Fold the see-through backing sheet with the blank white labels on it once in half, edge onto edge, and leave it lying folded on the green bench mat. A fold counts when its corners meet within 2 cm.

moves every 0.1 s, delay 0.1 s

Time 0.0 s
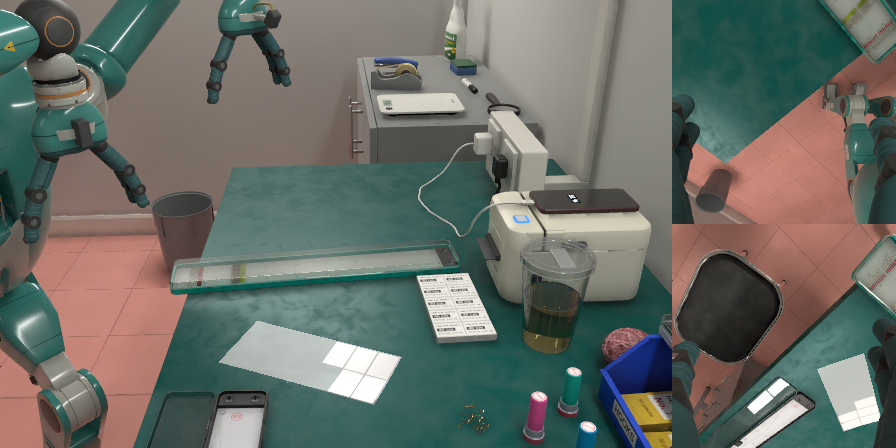C527 R417589441500600500571500570126t500425646i512574647m488574647e360543395 L462570523500600500429500430126t500575645i512426647m488426647e422529584

hold
L503506489500503500500
L508515471500509500500
L510519464500511500500
L509516469500509500500
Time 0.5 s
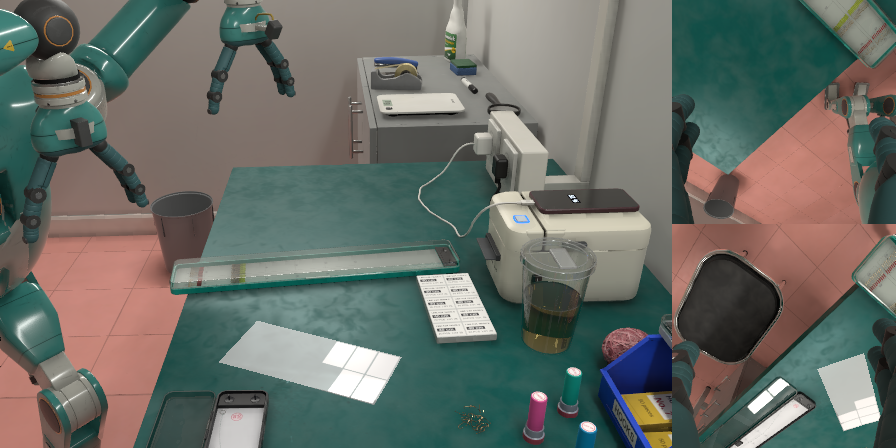C527 R417589441500600500571500570126t500425646i512574647m488574647e360543395 L465575513500600500422500438126t500575645i512426647m488426647e433534579

L506513474500508500500
L506512477500508500500
L507512479500507500500
L507512480500506500500e531541473
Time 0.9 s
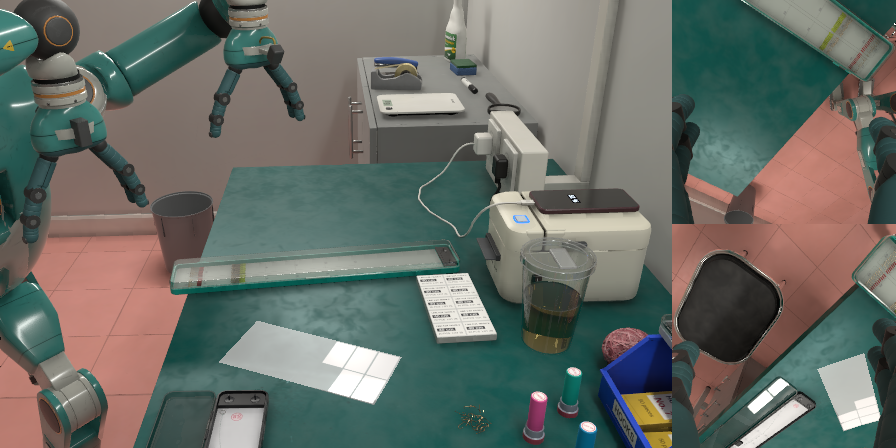C527 R417589441500600500571500570126t500425646i512574647m488574647e360543395 L468581503499600500415499447126t500575645i512426647m488426647e452554568

L505510478500506499500e516515478
L504511477500507500500e513510478
L507516470500510500500e515514472
L511521463500512500500e514511469
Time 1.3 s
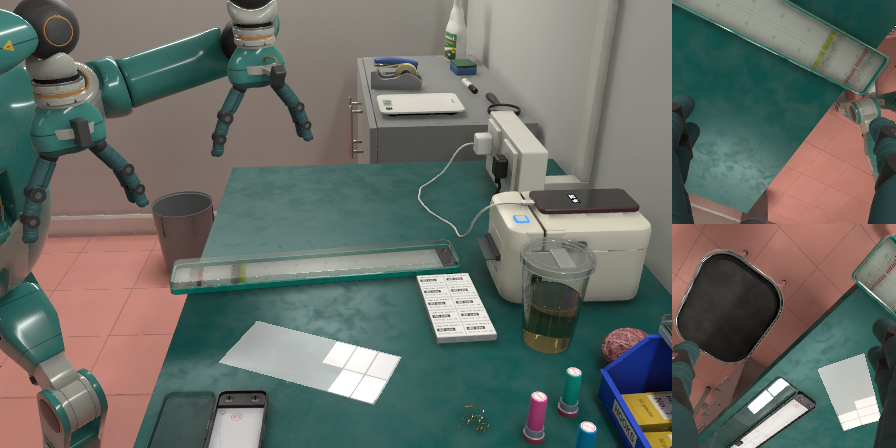C527 R417589441500600500571500570126t500425646i512574647m488574647e360543395 L470586491500600500409500458126t500575645i512426647m488426647e459561557

L511522460500513500500e511506470
L510521461499513500500e509503470
L510522461499513500500e506500471
Re500500500 L510523461499513500500e505496471
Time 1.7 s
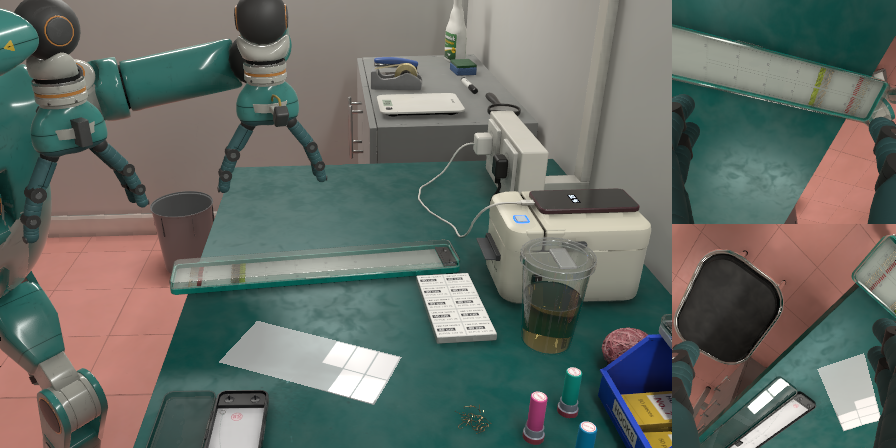C527 R417589441500600500571500570126t500425646i512574647m488574647e360542395 L475596473499600500403499477126t500575645i512426647m488426647e464563543

L510522462499513499500e504500470
L510521463499513499500
L510521464500513500500
L510521463500513500500
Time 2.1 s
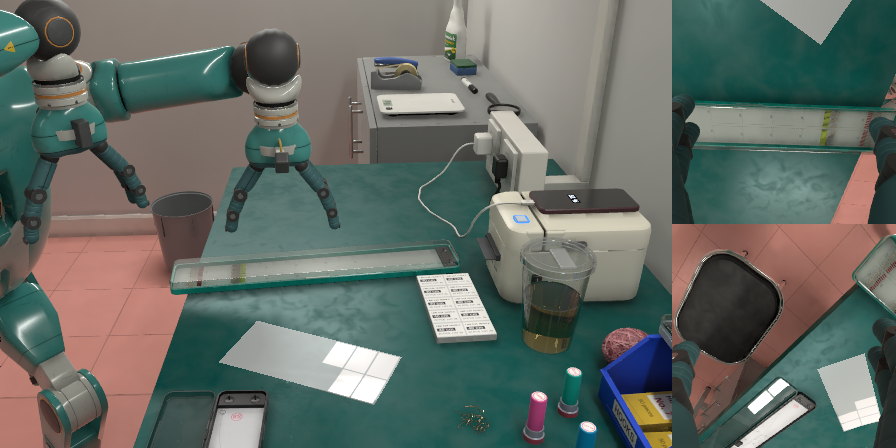C527 R417589441500600500571500570126t500425646i512574647m488574647e360543395 L479606457499600501400499497126t500575645i512426647m488426647e465565528

L510522464499513499500
L509522465499512499500
L509522466499512500500
L509522467500513500500
